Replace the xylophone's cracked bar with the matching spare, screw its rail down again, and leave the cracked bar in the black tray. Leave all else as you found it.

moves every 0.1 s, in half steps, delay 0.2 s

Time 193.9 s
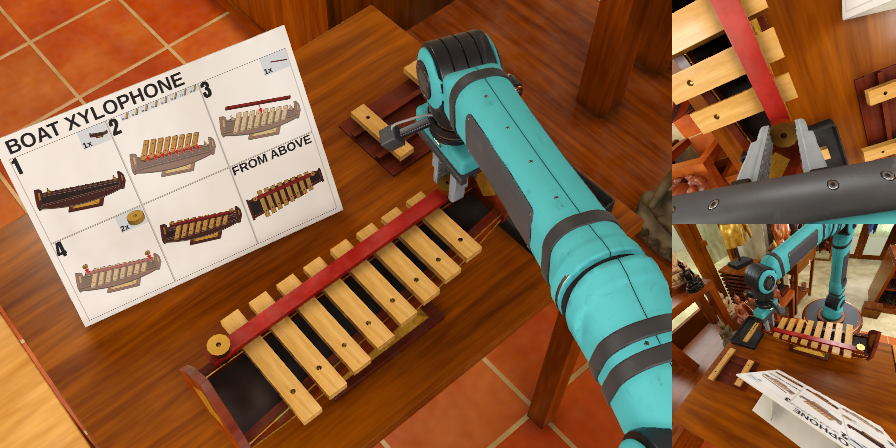C556 R528752440500600501459499591027

R496496500500566502500
R498496500500558502500
R498496500500552502500
R498498498500544502500
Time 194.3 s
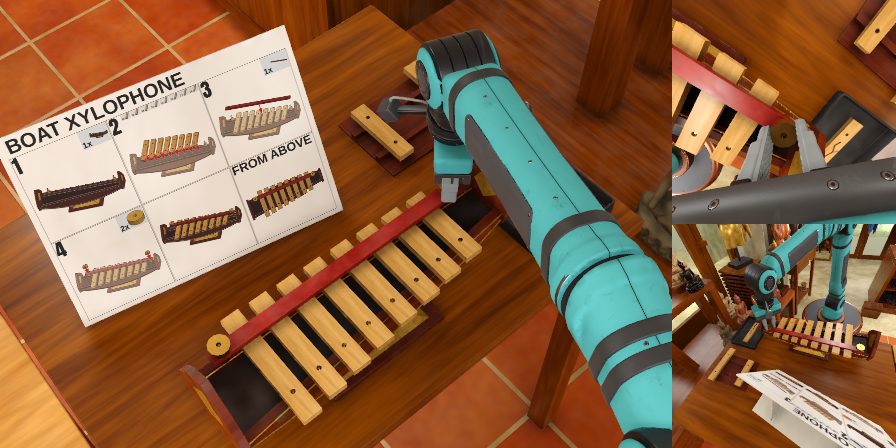C556 R528752440500600501510499599027

R498498499501536502500
R497498499501524502500
hold
hold
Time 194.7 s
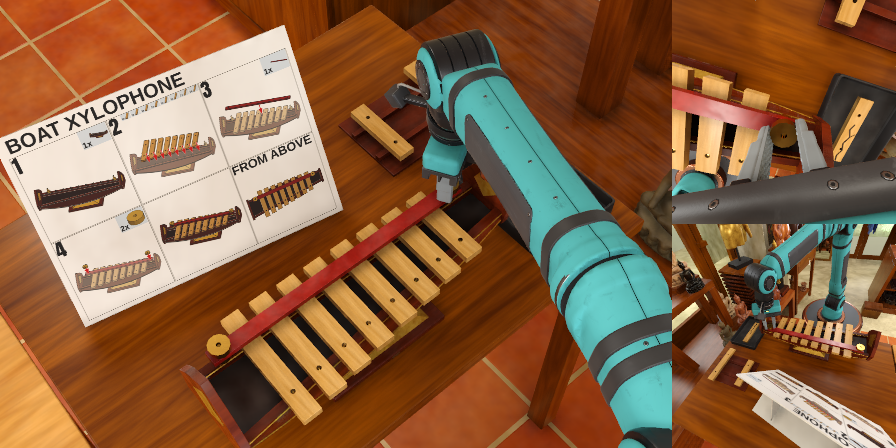C556 R528752440500600501538499593027

hold
R499498498500500500500
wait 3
R499498498500500500515
hold
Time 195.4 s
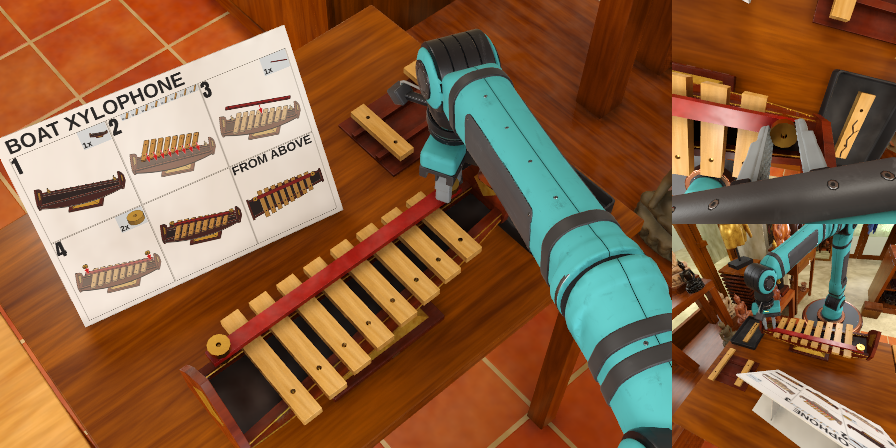C556 R528752440500600501542499591027

hold
hold
R501494497
R498480496
R498460496
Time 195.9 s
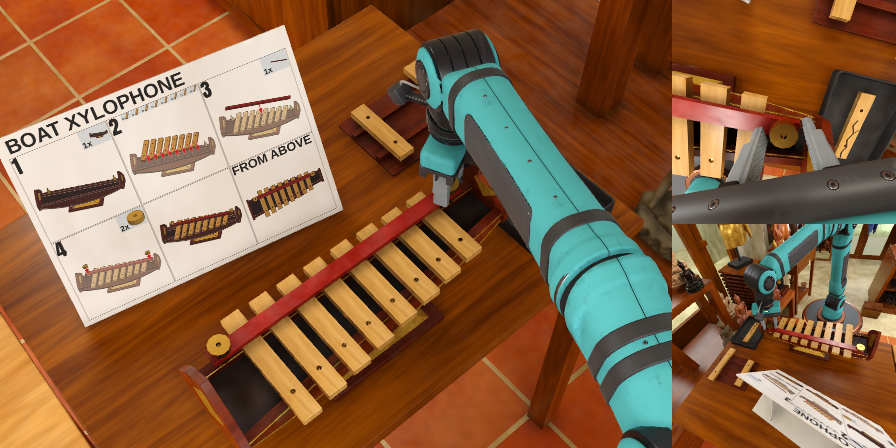C556 R528752440500600500542500591042

R498434490500502500500
R502416481
R511408457
R522410430
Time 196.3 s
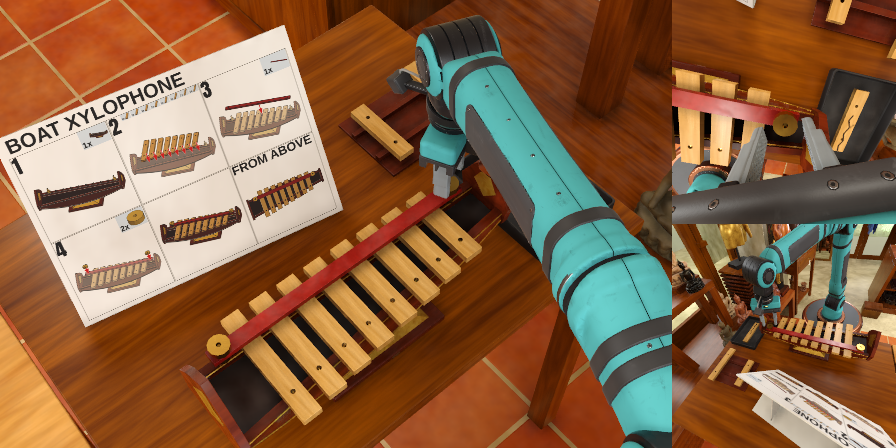C556 R528744439500600500543500590042

R528418407
R531426394
R528434400
R523440409
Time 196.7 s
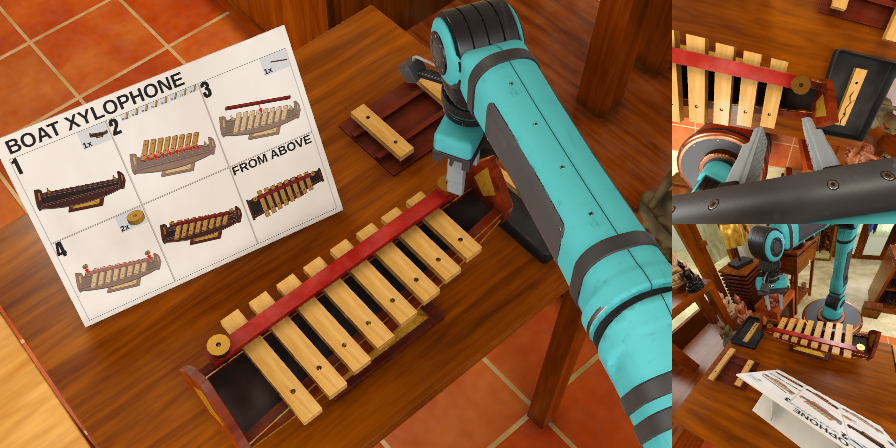C556 R532729427500600501543499590042

R517452430
R514464447
R509478469
hold
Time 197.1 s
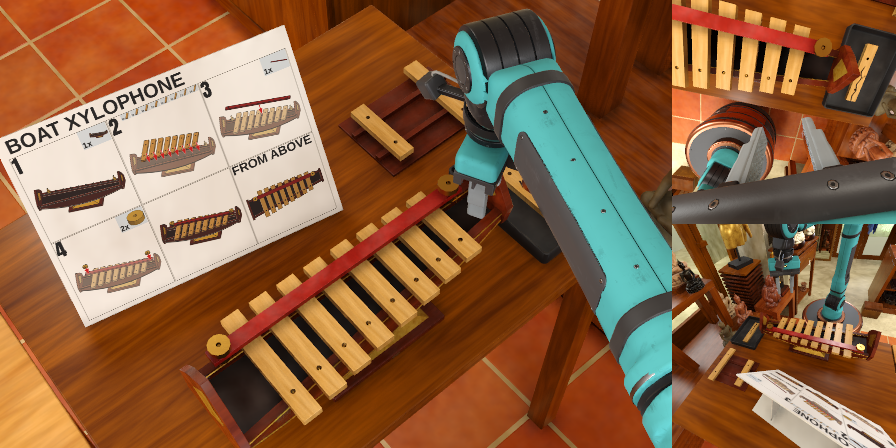C556 R536719411500600501543499590042

hold
hold
hold
hold
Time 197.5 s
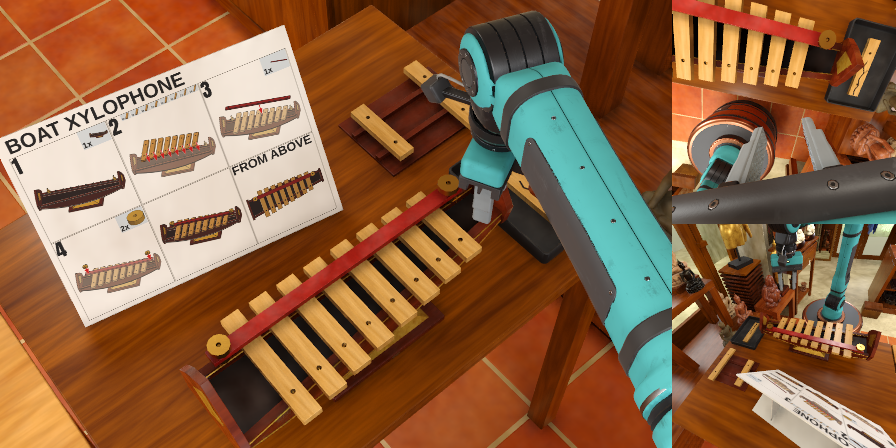C556 R537717409500600500543500590042

hold
hold
hold
hold
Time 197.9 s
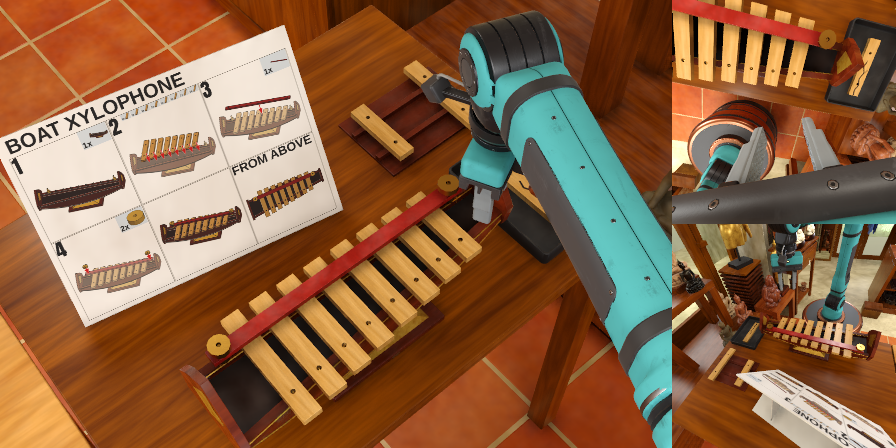C556 R537717409500600500543500590042

hold
hold
hold
hold
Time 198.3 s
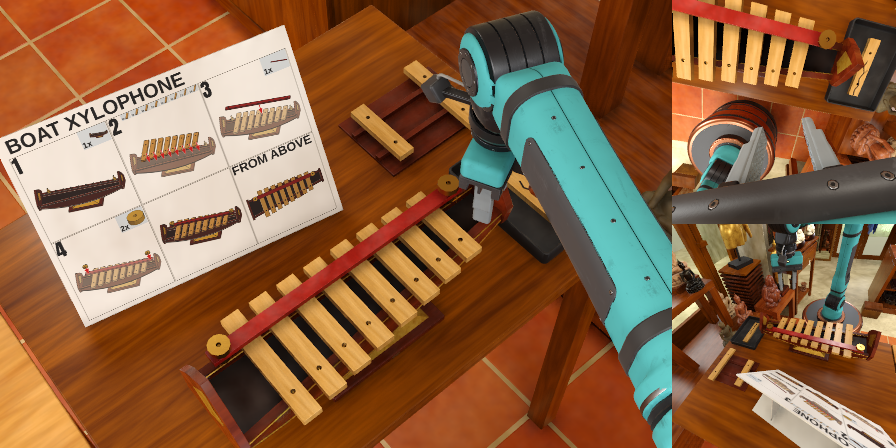C556 R537717409500600500543500590042

done
